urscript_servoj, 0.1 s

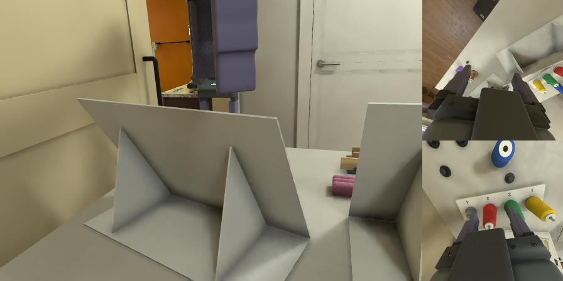R joints 31 94 -85 110 -37 -13 -137, 209 -524 144, 0 -1 -100, -84 54 -1, 68. L joints 116 -4 -122 117 -49 9 -153, 319 -26 330, 0 0 -100, 0 -100 0, 94. Torso joints 739. Base. Camera 382 242 355, -18 -93 -31, -98 21 -6
servoj([0.5407, 1.6400, -1.4818, 1.9149, -0.6466, -0.2245, -2.3990]) # right
rq_move(71) # right
servoj([2.0250, -0.0632, -2.1327, 2.0443, -0.8558, 0.1617, -2.6780]) # left
rq_move(0) # left
set_torso([0.739])
set_base([0.000, 0.000, 0.0000])

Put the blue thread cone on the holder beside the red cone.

servoj([0.4684, 1.7140, -1.5519, 1.8896, -0.4912, -0.1576, -2.4836]) # right
set_base([0.000, 0.000, -0.0003])
